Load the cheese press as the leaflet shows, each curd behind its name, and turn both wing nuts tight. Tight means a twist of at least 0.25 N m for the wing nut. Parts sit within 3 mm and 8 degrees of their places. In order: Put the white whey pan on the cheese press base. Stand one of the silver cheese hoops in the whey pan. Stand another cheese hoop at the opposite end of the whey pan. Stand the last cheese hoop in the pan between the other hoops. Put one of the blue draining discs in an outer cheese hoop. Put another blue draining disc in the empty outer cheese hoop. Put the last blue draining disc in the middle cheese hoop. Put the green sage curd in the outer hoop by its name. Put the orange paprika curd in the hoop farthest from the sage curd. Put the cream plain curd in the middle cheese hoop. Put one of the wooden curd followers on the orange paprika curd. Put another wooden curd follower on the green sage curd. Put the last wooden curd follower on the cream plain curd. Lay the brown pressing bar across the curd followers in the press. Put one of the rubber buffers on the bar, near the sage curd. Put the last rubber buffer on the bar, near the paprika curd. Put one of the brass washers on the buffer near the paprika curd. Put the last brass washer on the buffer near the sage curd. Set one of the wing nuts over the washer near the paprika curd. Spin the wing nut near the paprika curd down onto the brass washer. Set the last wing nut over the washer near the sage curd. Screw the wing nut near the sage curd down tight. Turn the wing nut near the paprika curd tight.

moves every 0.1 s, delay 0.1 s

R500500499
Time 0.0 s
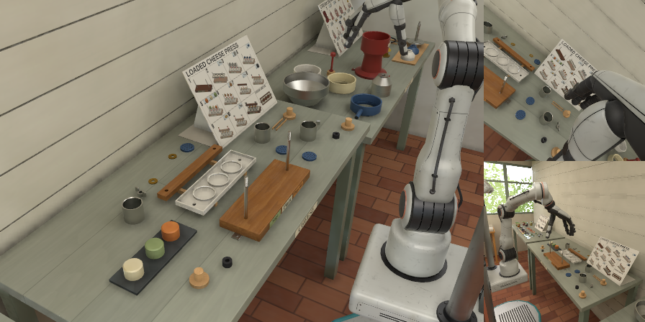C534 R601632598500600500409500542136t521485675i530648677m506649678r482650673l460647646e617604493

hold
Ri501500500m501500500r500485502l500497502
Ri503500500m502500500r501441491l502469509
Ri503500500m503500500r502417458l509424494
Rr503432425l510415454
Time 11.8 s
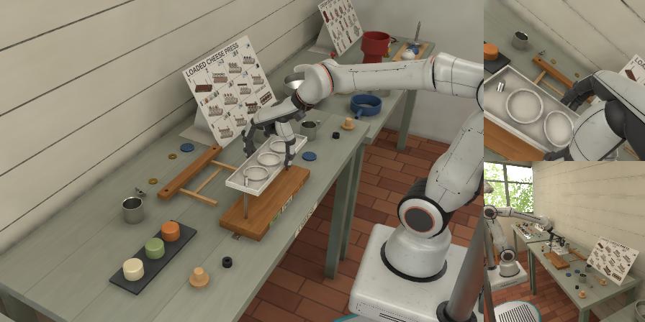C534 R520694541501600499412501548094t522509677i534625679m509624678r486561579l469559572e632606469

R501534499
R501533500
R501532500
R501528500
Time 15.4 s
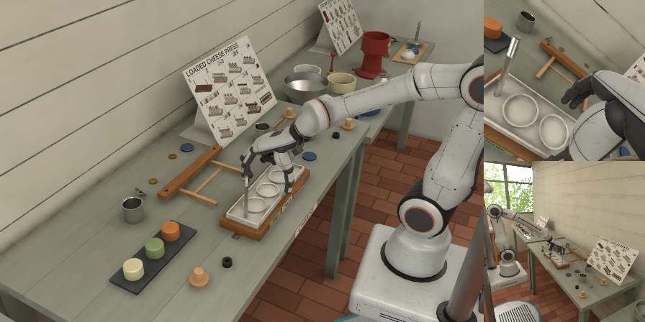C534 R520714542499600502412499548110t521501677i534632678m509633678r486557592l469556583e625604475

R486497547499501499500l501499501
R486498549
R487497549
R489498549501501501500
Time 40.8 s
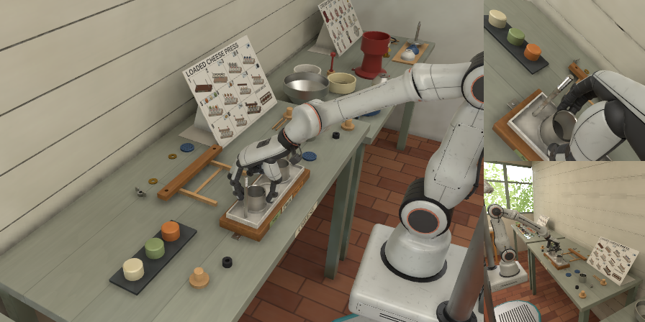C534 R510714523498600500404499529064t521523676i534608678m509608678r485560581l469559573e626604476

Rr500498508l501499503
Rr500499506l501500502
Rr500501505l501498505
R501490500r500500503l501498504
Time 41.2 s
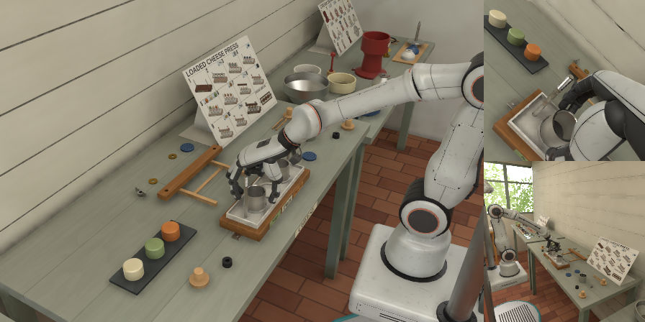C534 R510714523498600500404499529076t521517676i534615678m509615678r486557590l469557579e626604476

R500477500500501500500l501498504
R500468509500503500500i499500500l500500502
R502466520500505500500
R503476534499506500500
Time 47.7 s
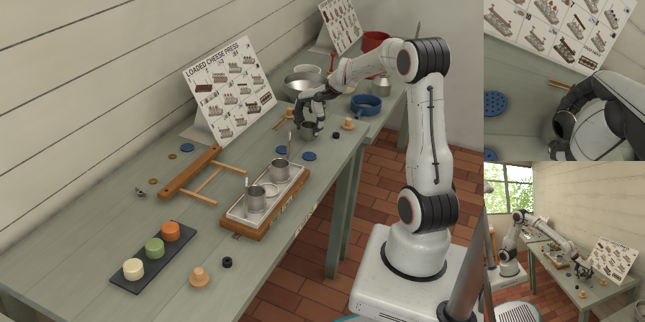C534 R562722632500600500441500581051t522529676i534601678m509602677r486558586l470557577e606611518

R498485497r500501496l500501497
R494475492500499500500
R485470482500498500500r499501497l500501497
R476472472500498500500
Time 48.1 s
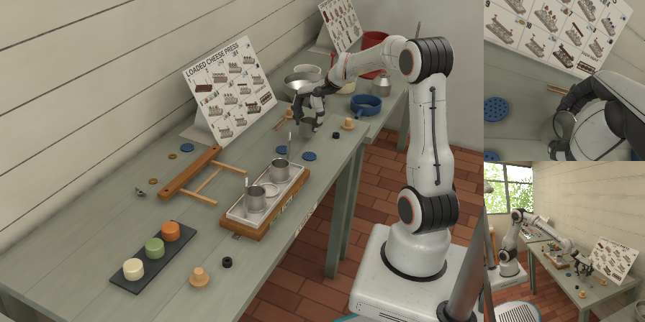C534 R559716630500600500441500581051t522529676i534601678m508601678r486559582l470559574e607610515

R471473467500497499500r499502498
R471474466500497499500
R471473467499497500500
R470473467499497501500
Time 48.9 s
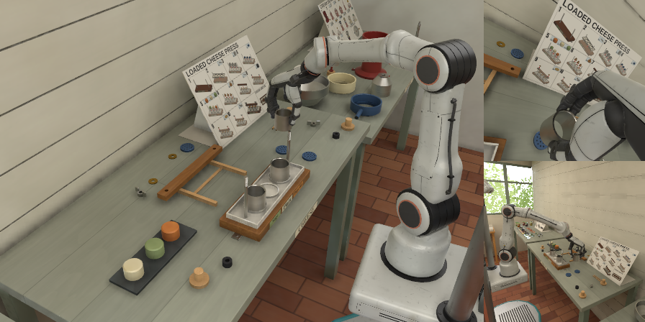C534 R534693602501600501434500575051t522529676i534601678m508601678r485560580l469559572e609604494

R468492462499496500500
R470496460499496501500
R475498456499496501500
R483499453499496501500
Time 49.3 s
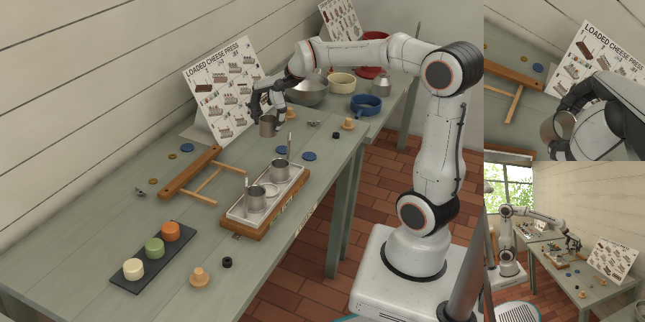C534 R520691585501600501430500572051t522529676i534601678m508601678r485560580l469559572e611603488

R493499450499497501500
R501499448499497500500
R505499448499496500500
R506501450499496500500
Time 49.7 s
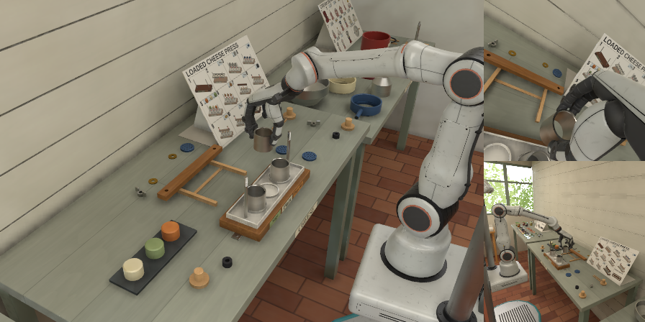C534 R517690563500600501427500568051t522529676i534601678m508601678r485560580l469559572e619603478

R506507451499496500500
R506516456498496500500
R504529467
R503536481498498500500
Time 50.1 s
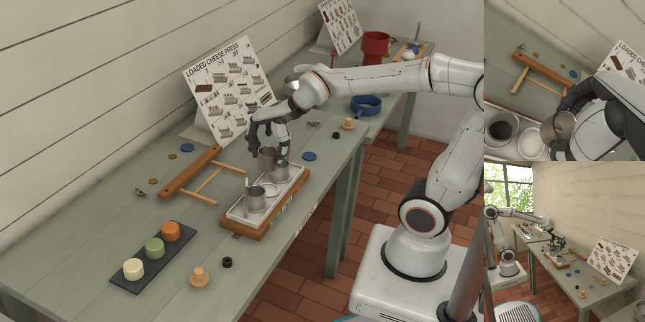C534 R520695543500600501424499564051t522529676i534601678m508601678r485560580l469559572e632605471

R502534492
R501524498499499500500
R500512500
R500503500
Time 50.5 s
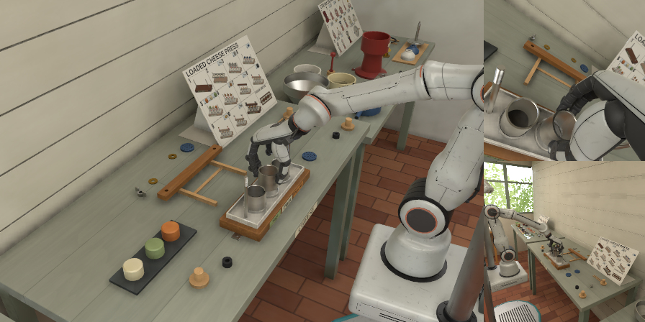C534 R520708540500600500422500563051t522529676i534601678m508601678r485560580l469559572e631605473

hold
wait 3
R501499501t501525495i498487498m501488496r500501499
hold
R500500501
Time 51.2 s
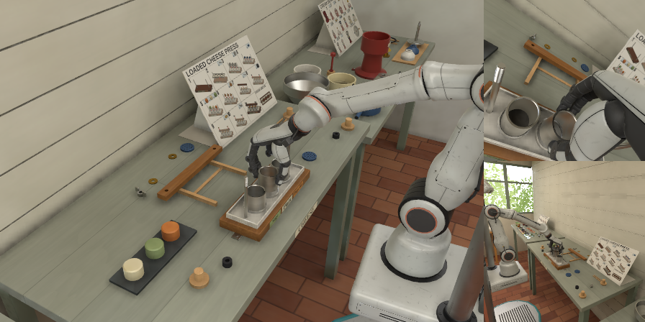C534 R520708540500600500422500563051t521529676i534601678m509601678r486561580l469559572e630605473

hold
hold
hold
R501500500
R501502500
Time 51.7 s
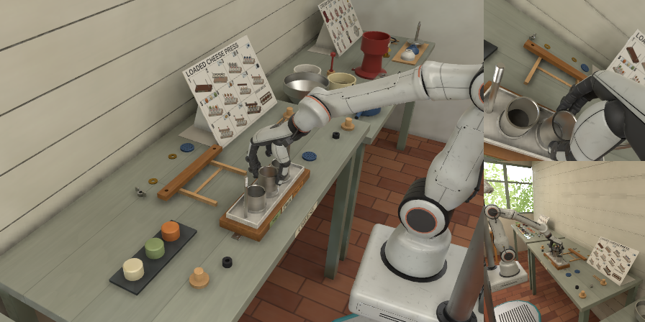C534 R520709540500600500422500563051t521529676i534601678m509601678r486561579l469559572e630605473

R500504501
R500505501
R501505501501500500500
R501504500
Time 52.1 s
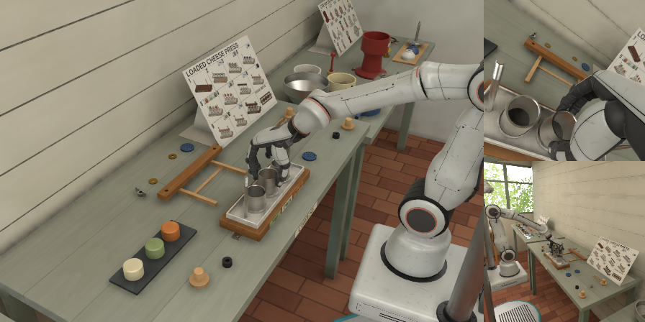C534 R520710541500600500422500563051t521529676i534601678m509601678r486561579l469559572e629604473

R500504500
R500505500
R501505500
R501504500500500501500
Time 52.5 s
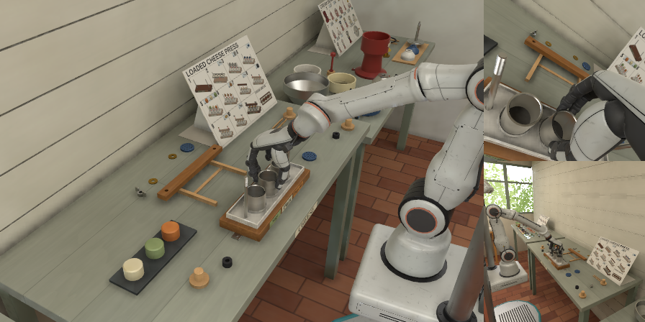C534 R520713541500600501422500563051t521529676i534601678m509601678r486561579l469559572e628604474

R500502500
R500499500500500500500
hold
hold
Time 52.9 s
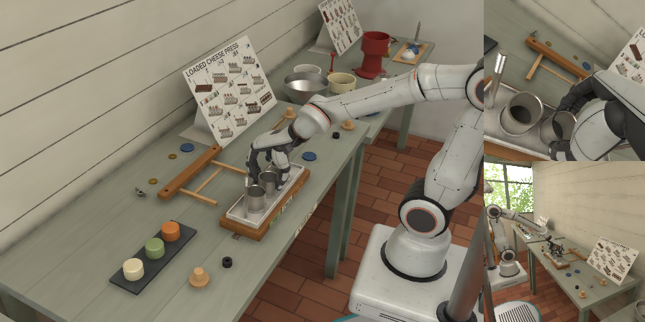C534 R520713541500600501422499563051t521529676i534601678m509601678r486561579l469559572e628604474

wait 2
Rt503525495i497487497
R501500500t503523495i498488497m499489496
Rt501510499i499495499m500495499
Rt499500500i501500500m501500500
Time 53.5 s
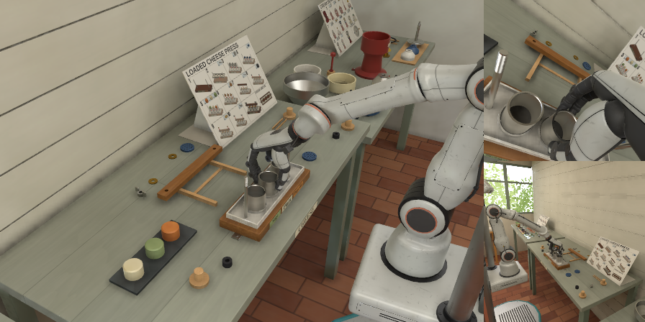C534 R520713541500600501422499563051t521529676i534601678m509601678r486561579l469559572e628604474

Rt499499500i500501500m501501500
Rt500499500i500502500m500502500
Rt500498500i500502500m500502500
Rt500497500i500504500m500504500
Rt500491500i500510500m500510500r500498506l501498505
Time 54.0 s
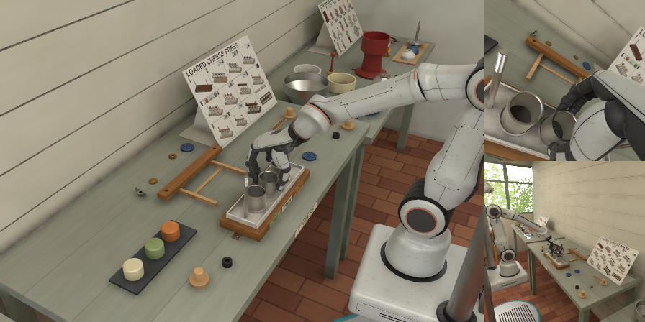C534 R520713540500600501422499563057t521526677i534604678m510604678r486561579l469559572e628604474

Ri499511500m500510500r500498505l500498505
Rm499507500r500497509l501497508
Rt500499500r500499506
Rr500499506l500500504
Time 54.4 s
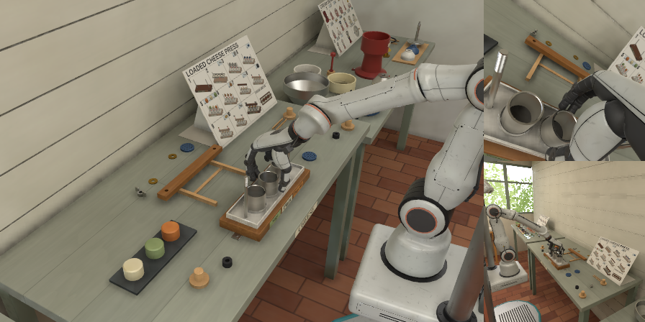C534 R520713541500600501422499563076t521517677i533615678m509615678r486558588l469556579e628604474

R500499501l500500503
R501490501r500500503
R502479502r500500502l501500502
R504475507r500500502
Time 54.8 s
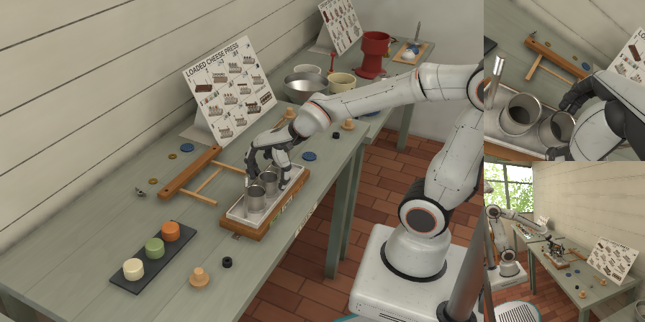C534 R520711541500600501422499563076t521518677i533615678m509615678r486557592l469556583e629604474

R508479513l501500501
R507488511
R503495505
hold
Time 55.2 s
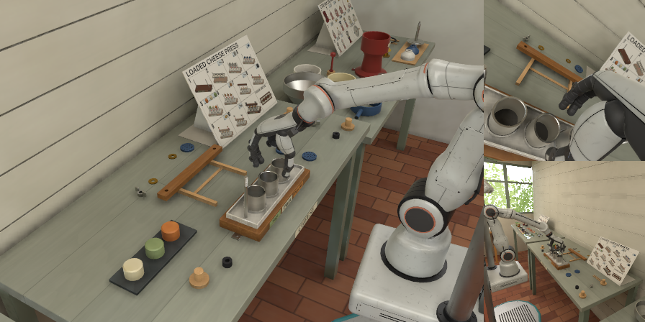C534 R522703545499600501422499563076t521518677i533615678m509615678r486557594l470556584e631605471

hold
hold
R501500500
hold
Rt500495501i498507501m499490496
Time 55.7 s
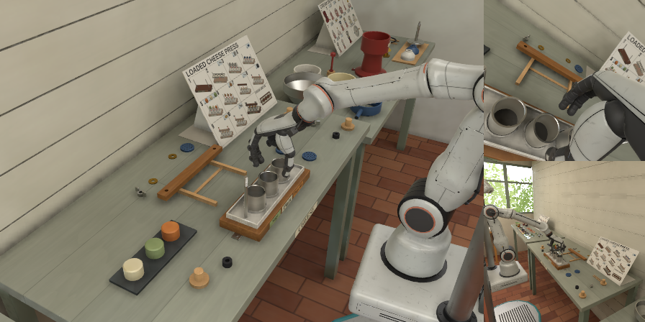C534 R523703545500600501422499563076t521518677i533615678m509615678r486557594l470556585e631605471

Rt500484502i494514502m498464478
Rt501477501i493525500m499451450
Rt501476498i492523497m501464441
Rt501483496i494515496m502485456
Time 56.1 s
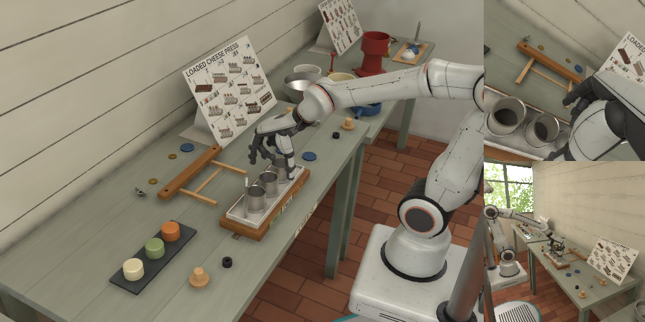C534 R523703545500600501422499563085t521497678i527638679m507569639r486557594l470556585e631605471

Ri496507497m501497480
Ri498503499m501499492
Rt500498500
Rm500500498
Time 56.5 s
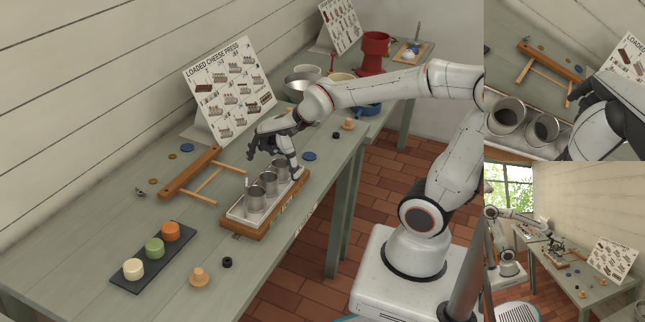C534 R523703545500600501422499563099t522485675i522649676m509562607r486557594l470556585e631605471

hold
hold
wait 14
R505492508500498500500t500507502i500491502
R511484517500496500500t500512501i500486502
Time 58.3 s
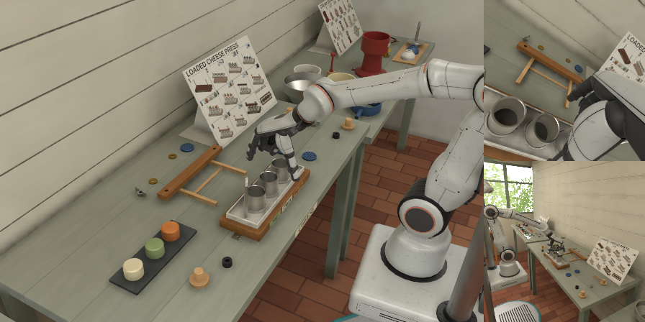C534 R523703545500600501422499563100t522484675i521648676m509562605r486557594l470556585e631605471

R516476526500494501500t500515501i500483501
R520473531500492501500t500511500i500488500
R523474535500491500500t499511500i500489500
R525479539500491500500t500512500i500487500
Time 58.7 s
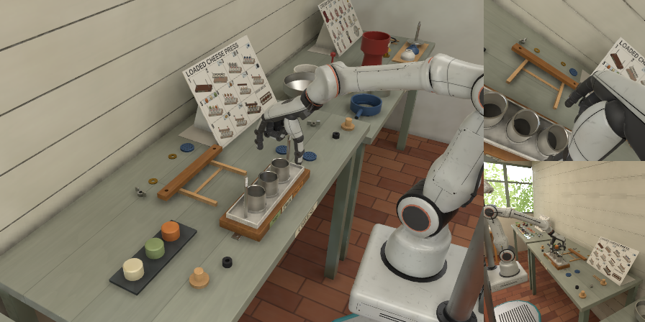C534 R529694554499600501417498556074t522500677i521629678m509562605r486557594l470556585e630605467

R526487541500490500500t500511500i500488500
R527493543500490499500t500510500i500488495
R527503543500490499500t500510499i500488486
R526512541500490500500t500509495i501489481
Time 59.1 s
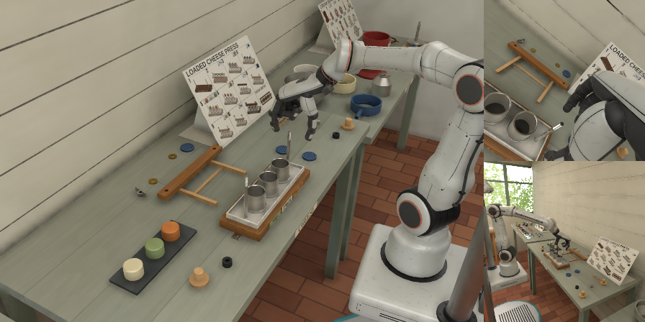C534 R540688572498600500410498543053t522513677i522613677m509562605r486557594l470556585e620604472

R524524537500490500500t500509490i500497491
R521533532501492499500t501509483i501498494
R518541526501493499500t500504490
R515542521501493500500t500504492i500500499
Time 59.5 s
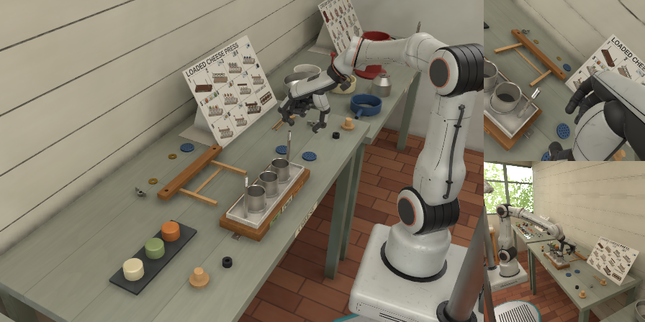C534 R550697588498600500404498529035t522527666i522604661m509562605r486557594l470556585e613603488

R514542520501493500500t499502500i500498499m500500499r500500499l500500499
R513539519501494500500t500501498i500500499m500500501r500499500l500500501
R510533515501495500500t500500501i500498499m500500499r500500499l501500500
R508523511501497500500t501501496i500501500m500500501r500500501l500500501
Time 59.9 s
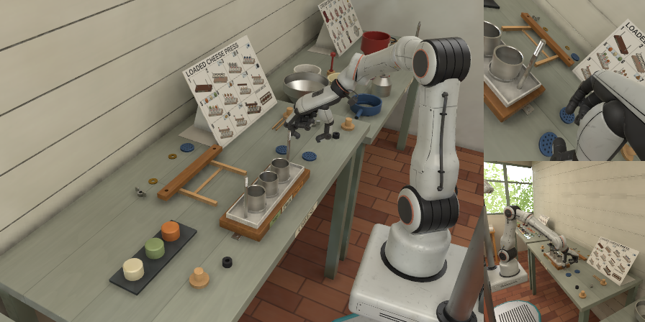C534 R557715597497600499402497519030t522530660i523601658m509562605r486557594l470556584e610606505

R504511505t501501497
hold
hold
Rr500500499
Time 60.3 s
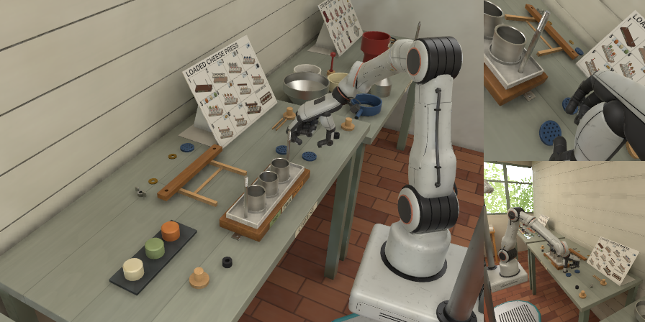C534 R559722600497600500401497516029t523531657i523602658m509562606r486557594l469556585e610608511

hold
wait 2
R500499498
hold
hold
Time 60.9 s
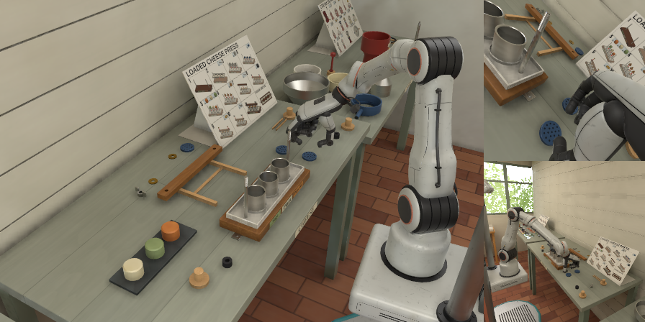C534 R559721600497600500401497516030t523531656i523602658m509562606r486557594l469556585e610608511

hold
R501505500
R501511499
R501513499
R501511499
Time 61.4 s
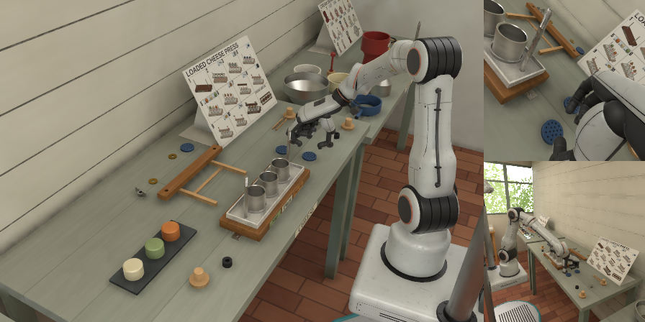C534 R559724600497600500401497516030t523531656i523602658m509562606r486557594l469556585e610608512

R501514499
R500518499
R500517499
R500511499
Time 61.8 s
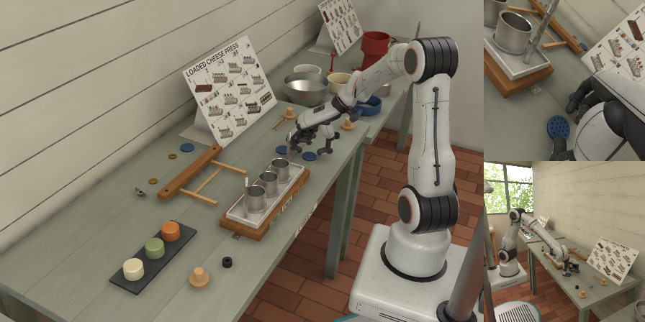C534 R559730600497600500401497516030t523531656i523602658m509562606r486557594l469556585e609609515

R501504500
hold
R500501499
Rt499499501
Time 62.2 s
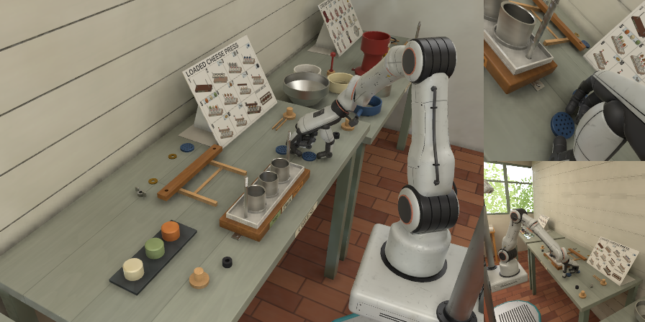C534 R559733600497600500401497516029t523532656i523602658m509562606r486557594l469556585e609610516

Rt500502499i500497499
Rt501504499i501495499
R500500500
Rt500499501i500501500m500500499l501500499
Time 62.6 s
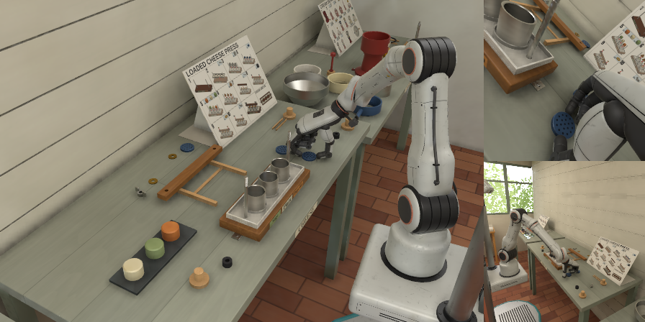C534 R559733600497600500401497516026t524533655i524599657m509562606r486557594l469556585e609610516

Rt500501500i500499499m500500497r500500498l501500498
Rt499503500i500497499m500499495r500500496l501500496
Rm500500495r500500496
Rt501506498i501494498m500500495r500500496l501501496
Rt501505498i501495498m500500495r500500496l501501496
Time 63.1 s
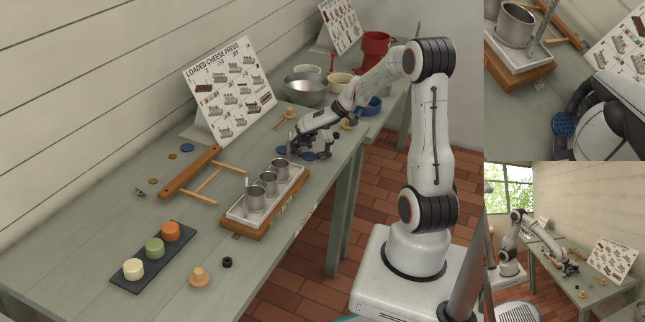C534 R559733600497600500401497516025t523534655i523599657m509561601r486557590l470556582e609610516

Rm500500496r500501496
Rm500500496r500501496l500501497
Rm500501497l500501497
Rr499502498
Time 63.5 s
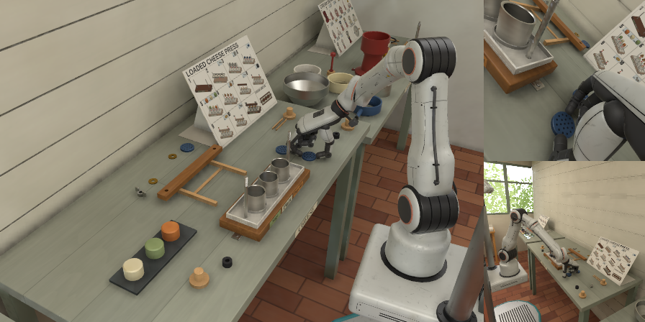C534 R559733600497600500401497516025t524534655i524598656m509562595r486557585l470557577e609610516

hold
R500497499
R499486498500499500500
R498473496
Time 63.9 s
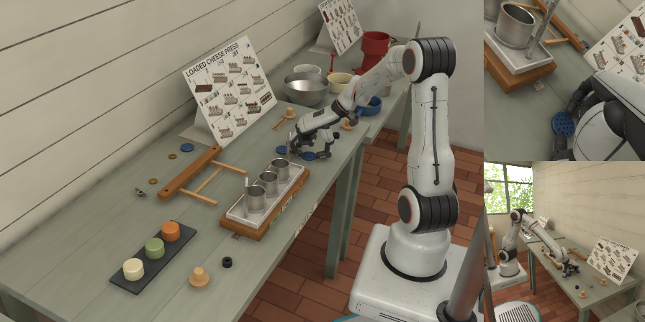C534 R559732600497600500401497516024t524535654i524598656m509563594r486559583l470558575e609610516

R494460491500497499500t500505499m500500499r500501499l500501499
R491454486500494499500m500501497r500502498l500501498
R489450483500493500500
R488449483499493500500m500501497r500501497
